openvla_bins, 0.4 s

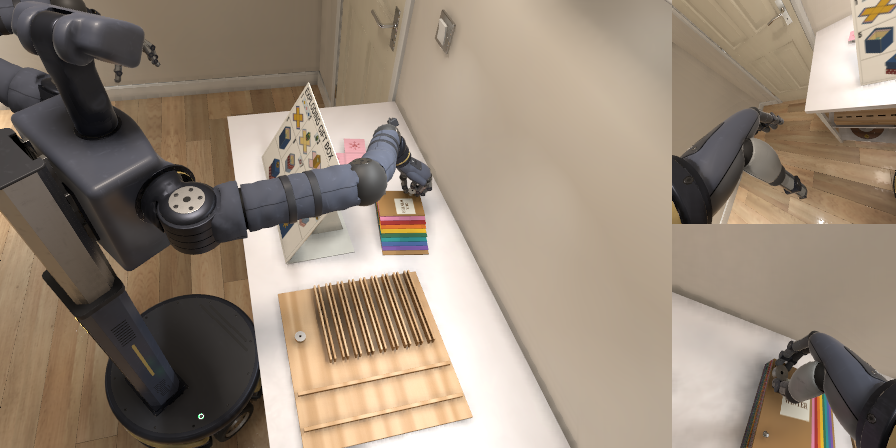R 224 -100 1314, -6 62 78, 99 11 -1, 17, tips 15 31 124, 24 63 125, 6 63 125, -10 43 56, -22 42 51. L -545 -423 1222, -6 63 78, -66 56 -50, 96, tips 15 12 123, 21 -106 124, 4 -106 125, -13 -107 122, -28 -104 102. Base. Camera 1002, 6 -63 -78

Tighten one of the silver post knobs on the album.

128 128 128 128 130 130 39 127 120 130 129 132 129 128 133 130 128 128 128 128 128 128 128 128 128 128 128 128 255 128 128 128 128 128 128 128 128 128 128 128 128 128 128 128 128 128 128
